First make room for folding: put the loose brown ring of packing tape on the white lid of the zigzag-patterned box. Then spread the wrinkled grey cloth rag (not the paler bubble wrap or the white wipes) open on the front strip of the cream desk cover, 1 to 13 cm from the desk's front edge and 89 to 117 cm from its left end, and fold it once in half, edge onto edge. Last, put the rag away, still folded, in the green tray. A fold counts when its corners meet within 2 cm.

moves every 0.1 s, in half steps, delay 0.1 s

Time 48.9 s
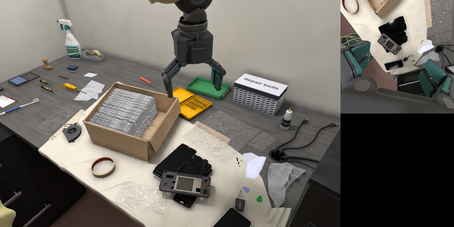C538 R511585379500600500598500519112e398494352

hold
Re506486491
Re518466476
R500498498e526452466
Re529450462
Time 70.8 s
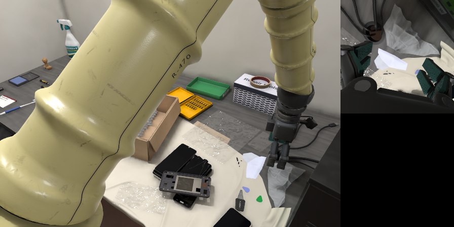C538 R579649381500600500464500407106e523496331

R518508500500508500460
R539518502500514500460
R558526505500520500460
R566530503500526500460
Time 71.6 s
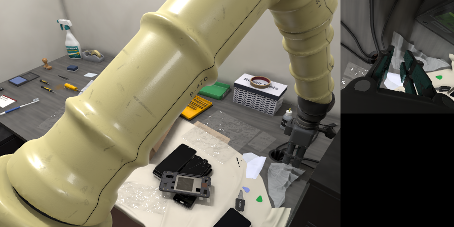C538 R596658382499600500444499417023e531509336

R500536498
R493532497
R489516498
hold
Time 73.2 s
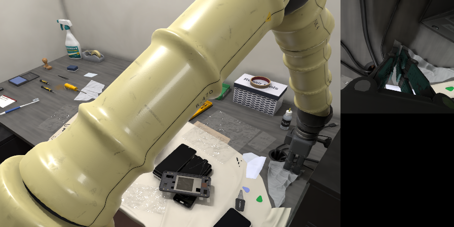C538 R598667382500600500442500419004e534516338

R500500500500500500495
hold
hold
hold
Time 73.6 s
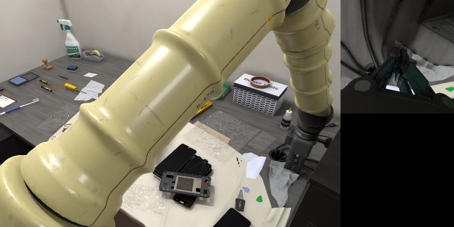C538 R598668382500600500442500419002e534516338

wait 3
R493478497e500488490
R487450496e489466484
R481422496e476448482
R474404493
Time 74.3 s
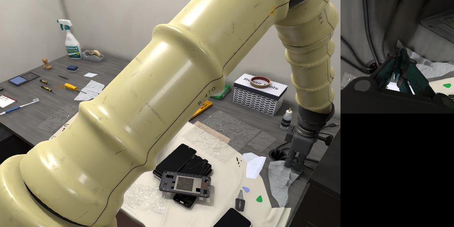C538 R597661382500600500442500419002e531507335

R470392492
R462388493
R453388497
R445394501500498498500
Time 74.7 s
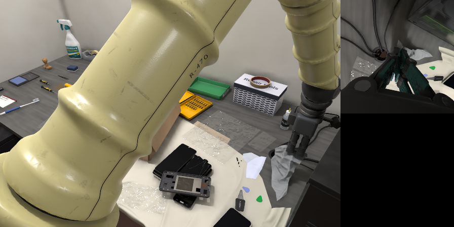C538 R592639380500600501442500419002e517489330

R434404505498488500500e469462478
R424412509498478500500
R419426514498474500500
R418438521498472502500
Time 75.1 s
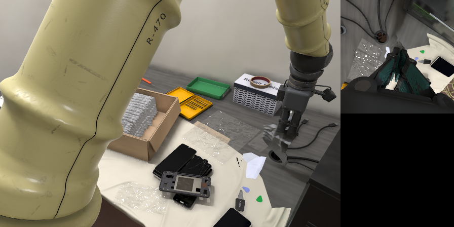C538 R577618382501600501451501413002e502475323

R417448525498472502500
R419454523498472502500
R423462524500472502500e468470474
R419464523501472504500
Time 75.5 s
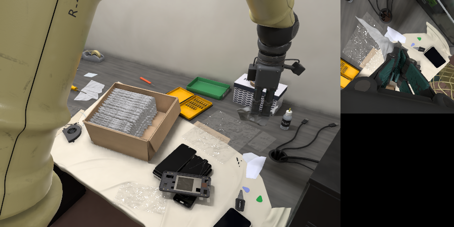C538 R557605386501600500470500404002e493468319

R406456521500472502500e440470486
R394454519500472500500e420472498
R388460521498474500500
R390468520498474500500
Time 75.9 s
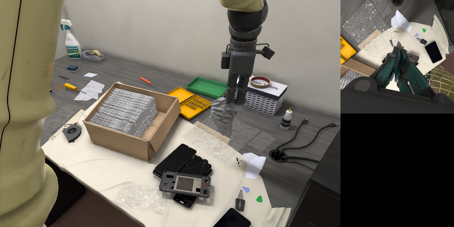C538 R540598391500600500489500401002e481463317

R398478519500476502500
R404488521501478504500
R400494522500478502500
R392492520500478500500
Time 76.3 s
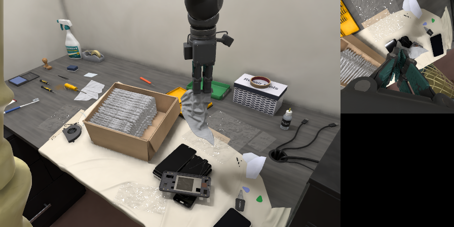C538 R514593396500600500509500400002e466458314

R387494519500480500500e462492495
R391498518500480502500
R398500521500478502500
R396502521500478502500
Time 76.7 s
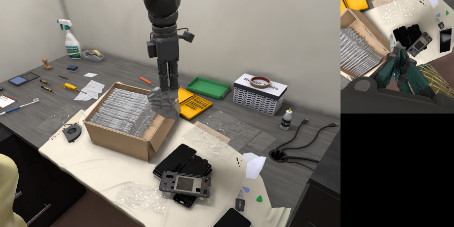C538 R490592401501600500525500403002e456457313

R390500520500480502500
R391498518500480502500
R394500519500478502500
R394500521500478502500
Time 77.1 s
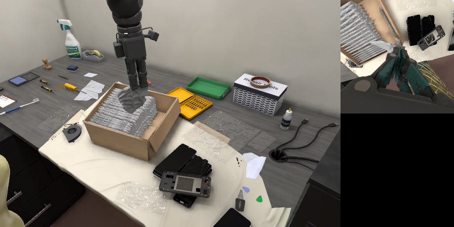C538 R469592404501600500538500408002e449457314

R394500521500480502500
R394500519500480502500e469506508
R394500519500478502500e469508510
R394500519500478502500e466508513
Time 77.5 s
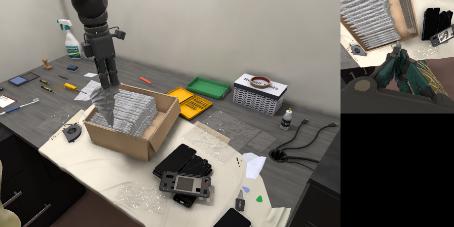C538 R442592410500600500555500416002e437458317

R394502519500478500500e464510515
R394508519500478500500e463514520
R399526514500480502500
R408546508500482502500e477522537
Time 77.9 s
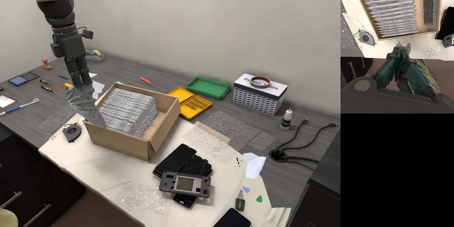C538 R419593414501600500568499427002e428461321

R425564501500488502500e480526543
R442574497e474528542
R462568493
R478554492
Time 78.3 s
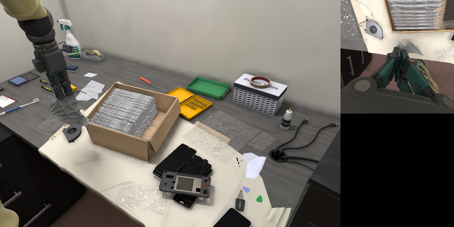C538 R404605414501600500573499432002e423466328

R493528493
R500508498
hold
hold
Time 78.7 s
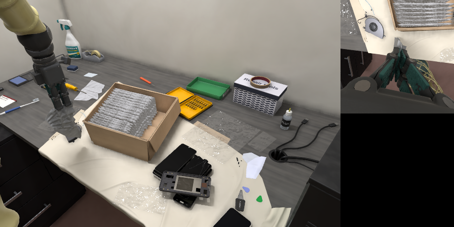C538 R401613413500600500573500431002e421469332

hold
hold
R502500500
R502502500
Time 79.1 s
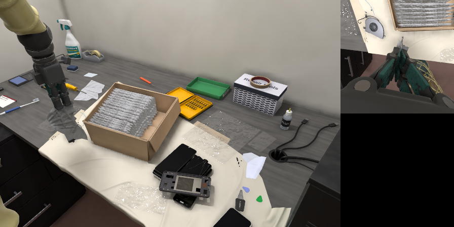C538 R402613413500600500573500431002e421469332

R502502500
hold
hold
hold
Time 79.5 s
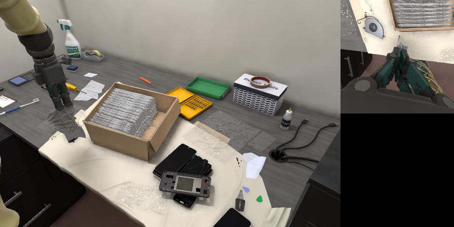C538 R402613413500600500573500431002e421469332

hold
hold
R504520497
R507546496
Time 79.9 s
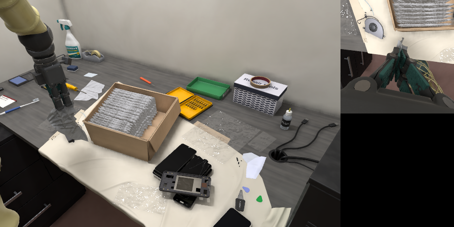C538 R402614413500600500573500431002e421469333

R515568493
R524576487
R536574474
R546566466
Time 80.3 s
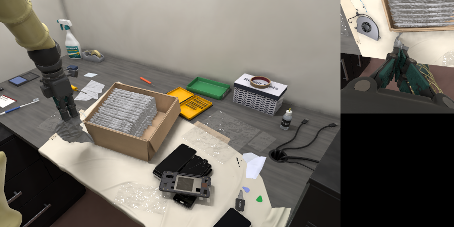C538 R406629411500600500573500431002e422475341

R552562463
R554560463
R554562463
R554560463
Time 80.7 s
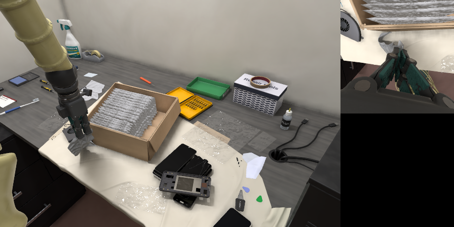C538 R418643403500600500573500431002e428480348

R556560462
R554560463
R552558463
R550552465
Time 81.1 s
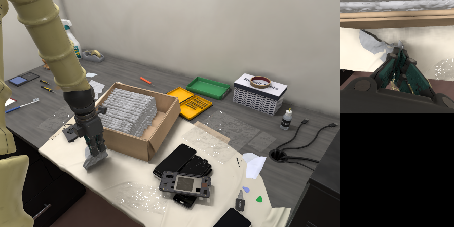C538 R430657395500600500573500431002e435486357

R546540466
R543528471
R537520472
R532516477
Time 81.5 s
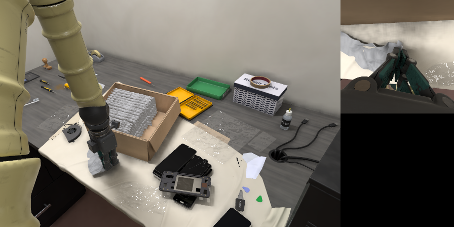C538 R439665389500600500573500431002e441490361

R520510486
hold
hold
hold
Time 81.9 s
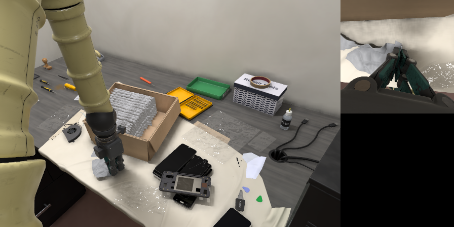C538 R443667385500600500573500431002e444491362

R500500500500500500538
hold
hold
R498502500
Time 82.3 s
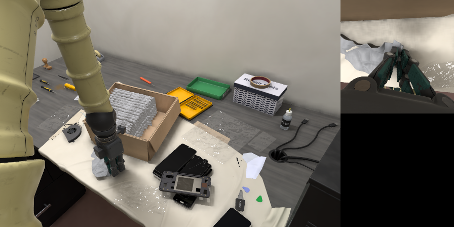C538 R444666385500600500573500431032e444491362

hold
hold
hold
hold
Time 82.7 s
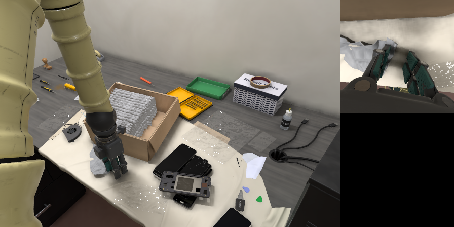C538 R444667385500600500573500431040e444491362

R498500500
R500486500
R500468500
R500450500
R502440498
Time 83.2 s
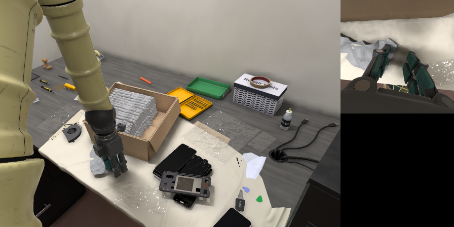C538 R444662385500600500573500431040e444486357

R500438498500492500500
R498442500498486500500
R496450501498484500500
R496460501500486500500
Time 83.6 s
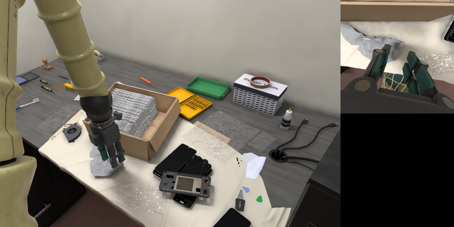C538 R443649385500600500577500437040e446476346

R496478501
R498494500e503496495
Re504500501
hold
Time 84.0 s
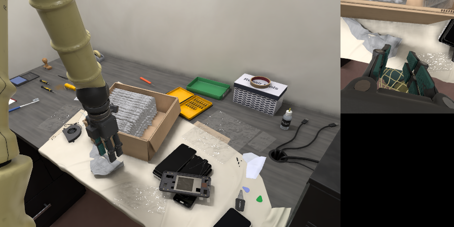C538 R443645385500600500580500440040e447474344

R500502500500500500490
R503518504500504498500
R506538507500510498500
R506552511500514500500
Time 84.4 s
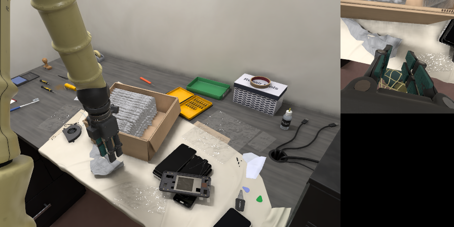C538 R444648386500600500579500439030e445477348

R508556509500514500500
R507552505500508500500
R503548504
R500544500
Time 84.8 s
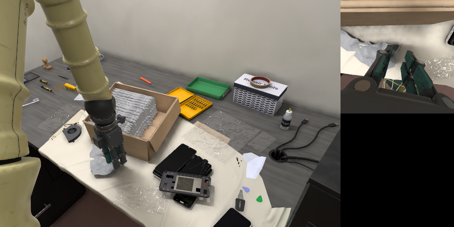C538 R445660387500600499574499433030e445487358

R500538498
R500522500
hold
hold
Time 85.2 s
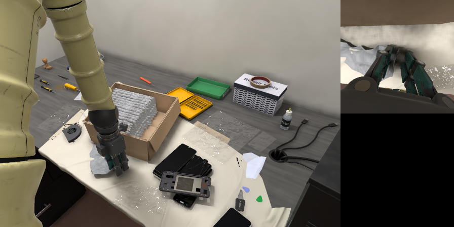C538 R445666387500600499574500433030e445491362

hold
hold
R498500500500500500470
hold
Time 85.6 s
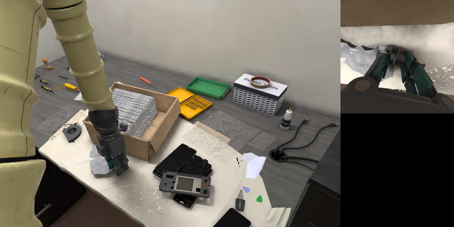C538 R445666387500600500574500433029e445491362

hold
hold
hold
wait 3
R485484507
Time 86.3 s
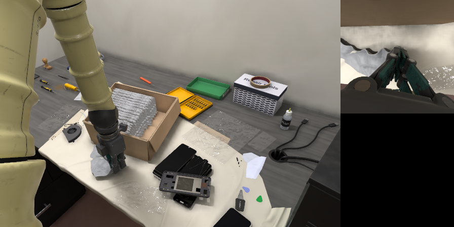C538 R445666387500600500574500433001e445491362

R467468517
R450452524
R443442530500496500500
R442434534500494500500
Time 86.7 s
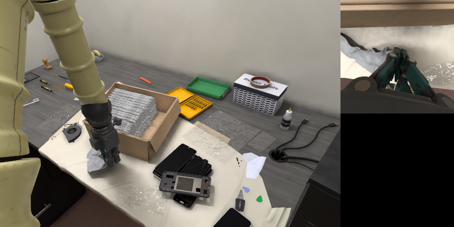C538 R437658392500600500574500433001e437485355

R440432537500492502500e479464457
R440432537500490502500e484466460
R440432537500490500500e480470463
R438432537500490500500e481474465
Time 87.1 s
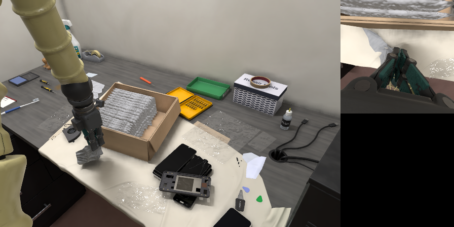C538 R425645399500600500578500437001e433479348

R440432537500490500500e481478467
R448436533500490500500e486480470
R453440532500492502500e491484475
R462448526
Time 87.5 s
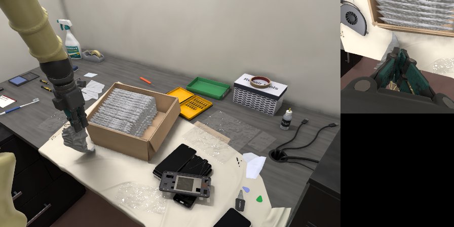C538 R411629407501600500583500444001e428472339

R470452522
R475458519
R478462515
R486476509
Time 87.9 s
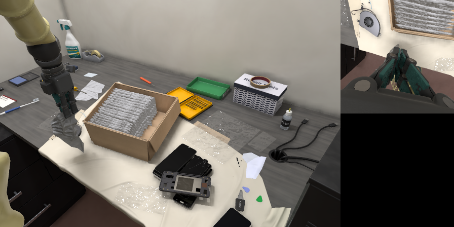C538 R406619412500600500583500445001e426470336

hold
hold
hold
hold
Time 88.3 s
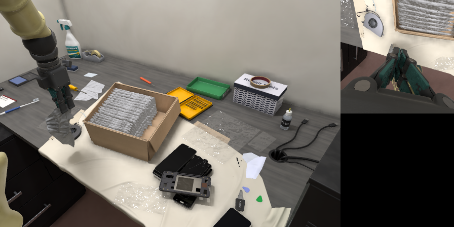C538 R404616413500600500583500444001e426470335

hold
hold
hold
hold
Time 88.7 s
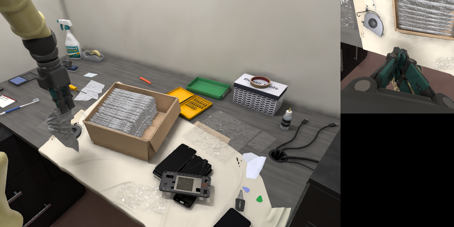C538 R404616413500600500583500444001e426470335

hold
hold
hold
hold
